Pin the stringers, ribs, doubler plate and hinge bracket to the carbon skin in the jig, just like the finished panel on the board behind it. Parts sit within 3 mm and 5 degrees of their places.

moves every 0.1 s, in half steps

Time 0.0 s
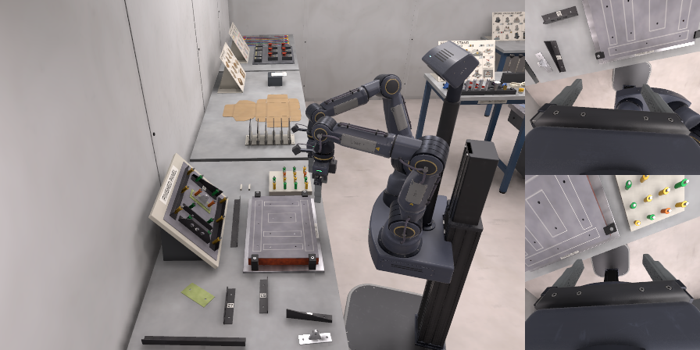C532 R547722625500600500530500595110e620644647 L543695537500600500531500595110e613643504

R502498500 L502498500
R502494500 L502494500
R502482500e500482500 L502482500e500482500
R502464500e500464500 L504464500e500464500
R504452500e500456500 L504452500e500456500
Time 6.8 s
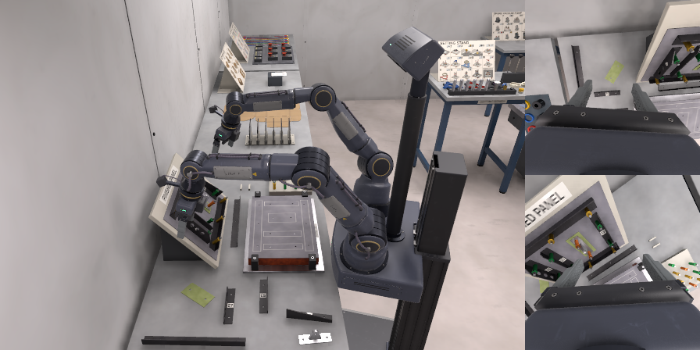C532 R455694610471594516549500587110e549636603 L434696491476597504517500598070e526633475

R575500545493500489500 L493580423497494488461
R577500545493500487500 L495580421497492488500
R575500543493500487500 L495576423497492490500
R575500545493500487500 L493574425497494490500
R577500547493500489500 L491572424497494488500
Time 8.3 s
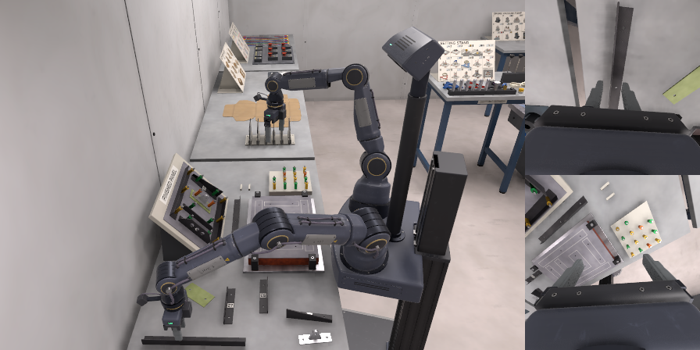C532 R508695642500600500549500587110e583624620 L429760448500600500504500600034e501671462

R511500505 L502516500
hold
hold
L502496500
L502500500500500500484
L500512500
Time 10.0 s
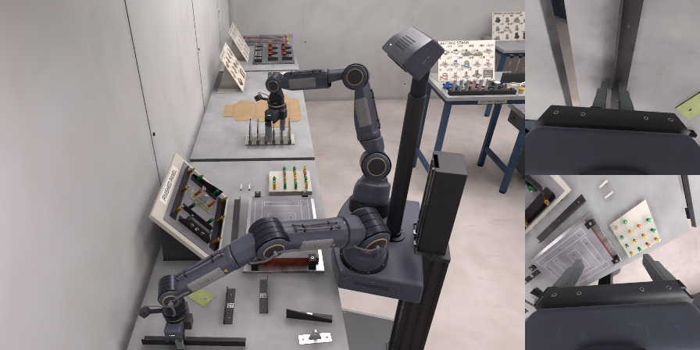C532 R508695642500600500549500587110e583624621 L429771448500600499505501600018e498679462

hold
hold
hold
L502496500
L502486500
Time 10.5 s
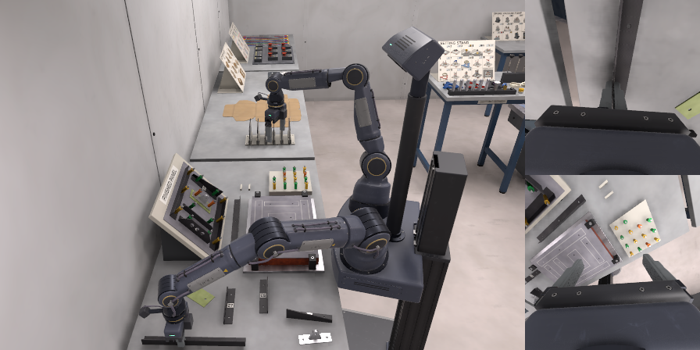C532 R508695642500600500549500587110e583624621 L429771448500600499504501600002e498679462

L504474502
L504456502
L502446500
L502452500
L504468500
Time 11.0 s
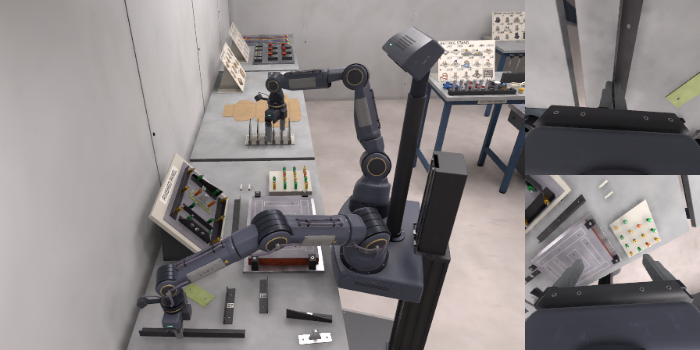C532 R508695642500600500549500587110e583624621 L429761448500600499504501600002e500673462

L502484500
hold
hold
hold
L505484505500502500500
L511470511500504500500
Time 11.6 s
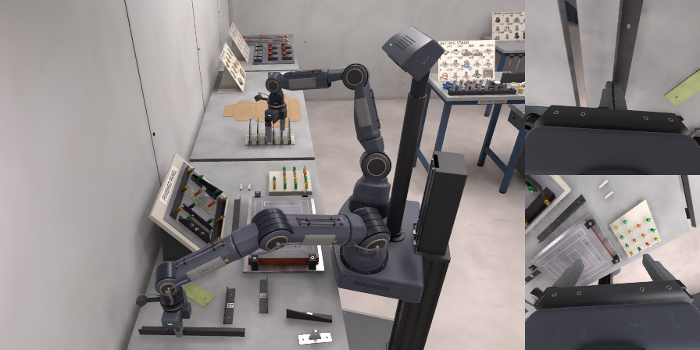C532 R508695642500600500549500587110e583624621 L429759448500600499505501600002e500671462

L525470527500510500500
L541478547500518500500
L556486569500524500500
L567490582500530500500
L572494587502532498500e535442510
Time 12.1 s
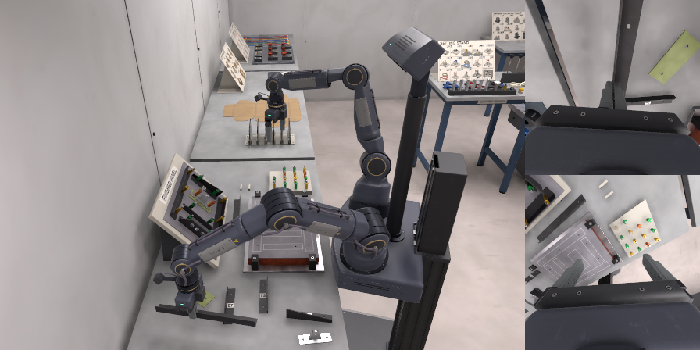C532 R508695642500600500549500587110e583624621 L440754462499600499523501597002e508655466

L573496585500530498500e531454510
L573496585500532498500e528456517
L571494585500532500500e526460521
L571492585500530500500
L572494587500530498500
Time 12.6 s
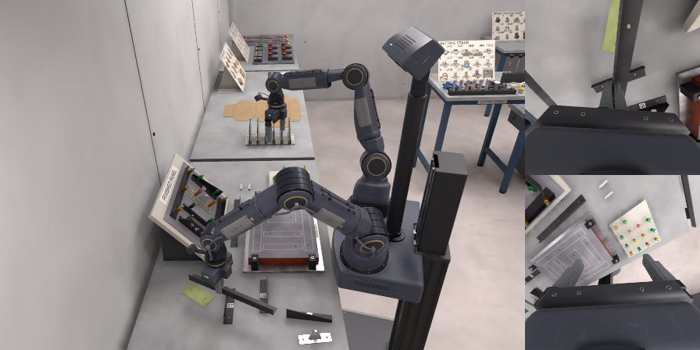C532 R508695643500600500549500587110e583624621 L456753483499600499548501588002e516643470

R502498500 L570494591502532498500
L566492590502532500500
L563492594500534500500
L555492595500532498500
L549492600500534498500
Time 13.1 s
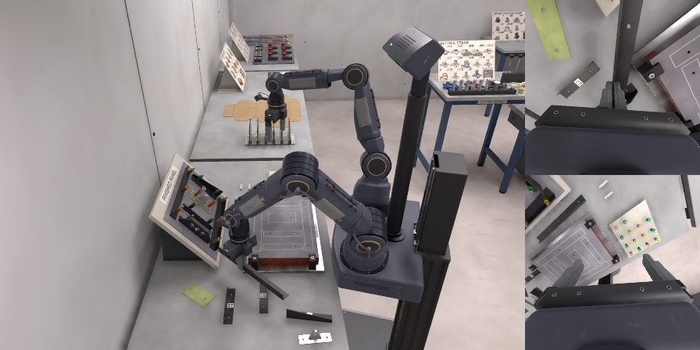C532 R508695643500600500549500587110e583624621 L475752510500600500574500568002e519637478

L542492604500534500500
L536494607500534500500
L527494610500532500500
L517496609500532500500
L509494614502532500500
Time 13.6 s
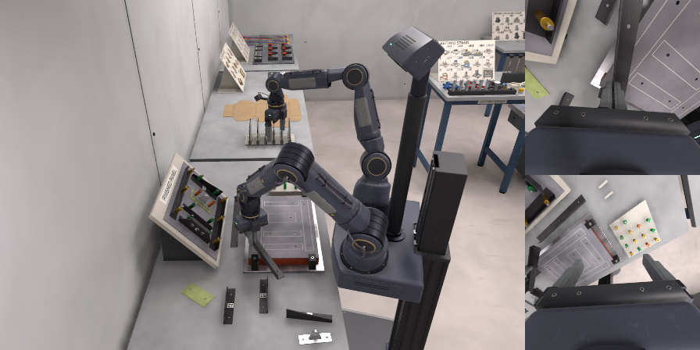C532 R508695643500600500549500587110e583624621 L482750539500600499591501542002e516639493

L507494610502532500500
L506492607500532500500
L505492609500532500500
L503494609502530500500
L504496603502528500500
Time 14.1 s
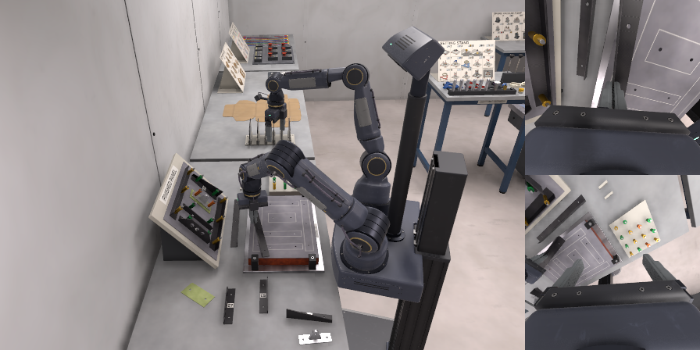C532 R508695643500600500549500587110e583624621 L483749569500600500599500514002e511647510

L503496593502526500500
L504506569500520500500
L505516545500514500500
L504522521
L502522504
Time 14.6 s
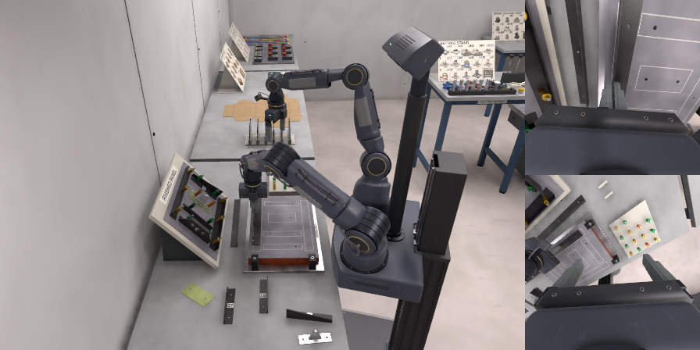C532 R508695643500600500549500587110e583624621 L483752586500600500600500498002e509655523

L502514496
hold
hold
L500498498
L500500498
L502508498500500502500
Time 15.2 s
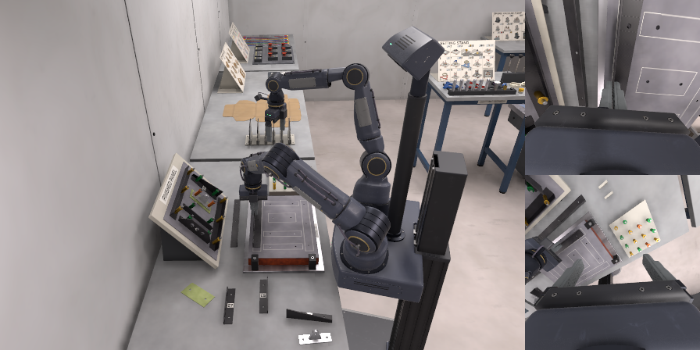C532 R508695643500600500549500587110e583624621 L484754585500600500600500498002e508656523

L502514498
L502516500
L502512500
L502510498
L502510498
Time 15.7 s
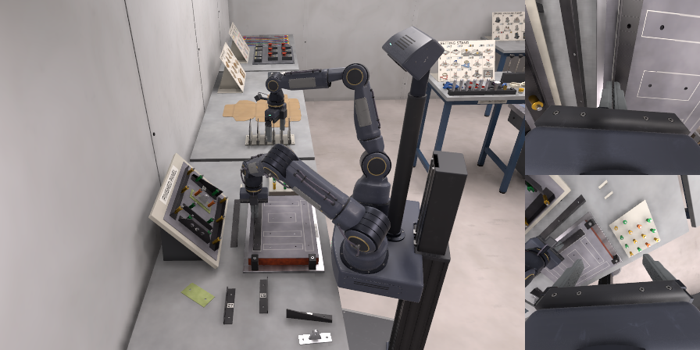C532 R508695643500600500549500587110e583624621 L484758586499600500600501498002e508657525

hold
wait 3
L500500496
L499500494
hold
hold
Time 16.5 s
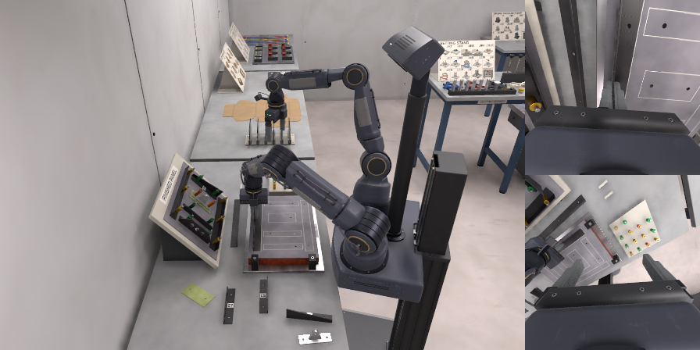C532 R508695643500600500549500587110e583624621 L483759585500600500600500498002e508658524

hold
L502502498502500502515
hold
hold
hold
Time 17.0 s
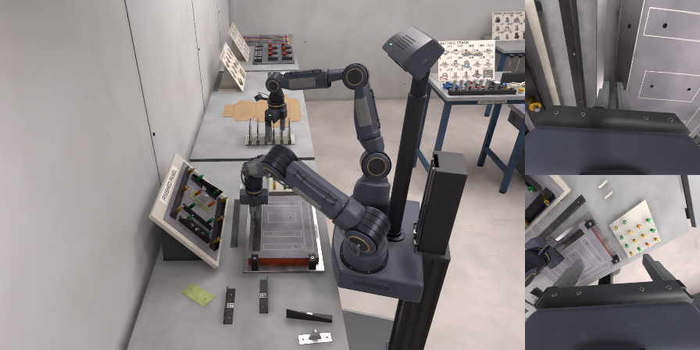C532 R508695643500600500549500587110e583624621 L484759585499600500600501498012e508658525

hold
hold
R499502494500502500460 L500490498e495504493
R491514487498508502460 L500474496
R477530475498518502460 L501456492
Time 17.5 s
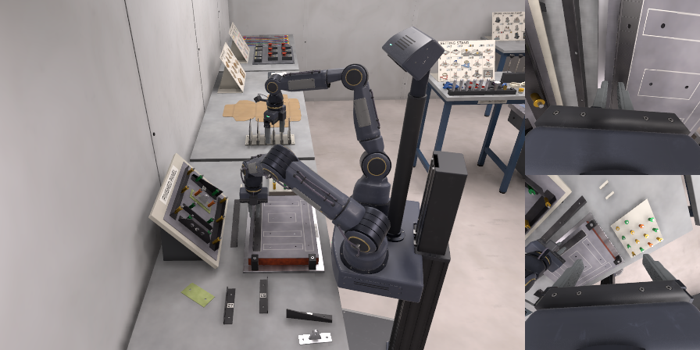C532 R507697641500600499552501585110e582625621 L483756585499600501600501498017e508657523

R460550461496532502500 L506444483
R446566447496540504500 L508434463
R442570445495544505460 L509430439
R441572441495546507460 L513422423
R441574441497546508468 L516422415
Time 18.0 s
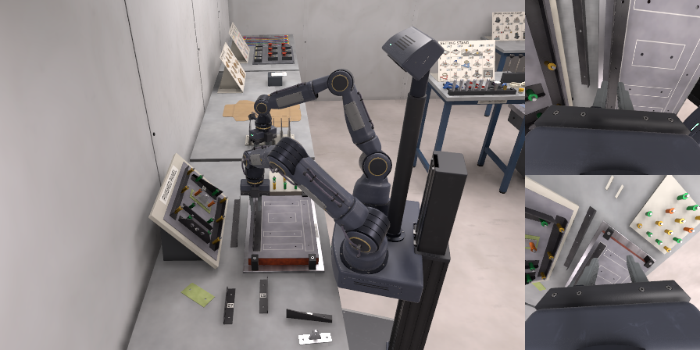C532 R492716628495600496580506559044e569628618 L486738572498600501600502498017e513644510

R440574443497546508500 L516422415498502498500
R440576445497546510500 L516422417
R440578447497546510500 L516422417
R442578445497546510500 L518422416
R444580447499542508500 L516422417
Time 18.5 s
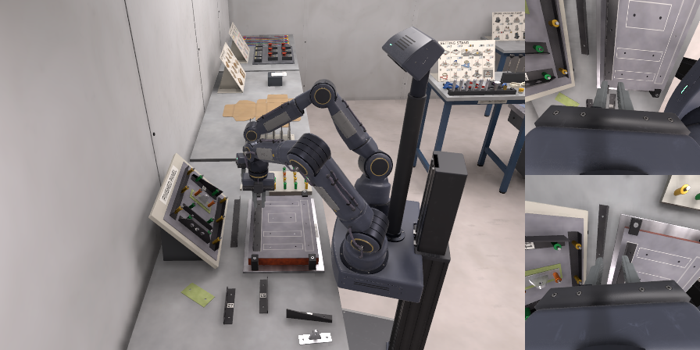C532 R477735614488599496596513524034e552636610 L490719551499600500600501497017e526631488

R447584456499538508500 L513426421
R458592465499530506500 L510436431
R477592477499520506500 L510458451
R491578489500510504500 L507478475
R498556496 L505488491
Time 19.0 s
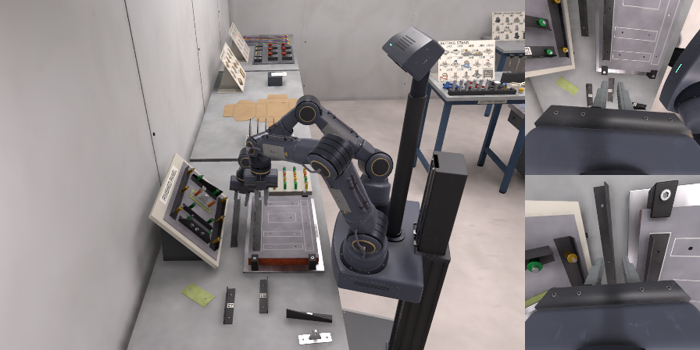C532 R468758606483599499599517501034e537648602 L492706536499600500600501497017e539625477

R500530498
hold
R502500500
hold
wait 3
R502498498
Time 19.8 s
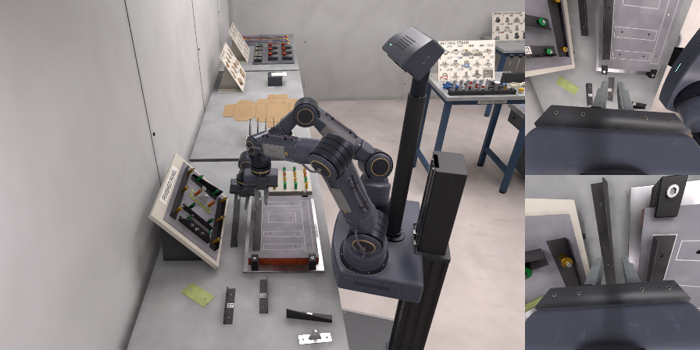C532 R468762605483598499598517501034e535650602 L492705536499600500600501497017e539625477

L502498502
hold
R502498500
hold
R502498500500502500484
R500510502
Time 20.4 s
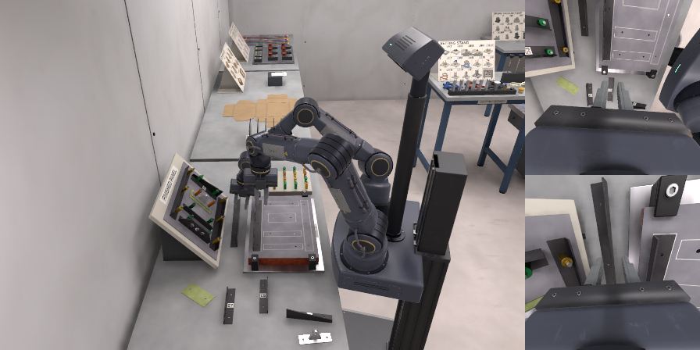C532 R468762605483599499599517500034e535650602 L492705536499600500600501497017e539625477

R498524504
R496536502
R494536501
R496528500
R498518500
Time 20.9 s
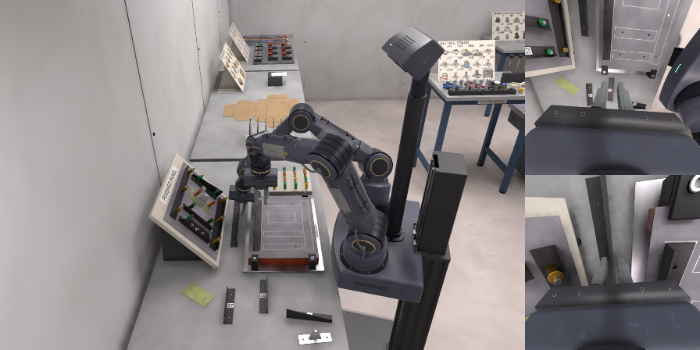C532 R466771606483599499599517500018e531656602 L492705536499600500600501497017e539625477

R500508500
R500502500
hold
R502498500502500502482
hold
R502498500500500500500
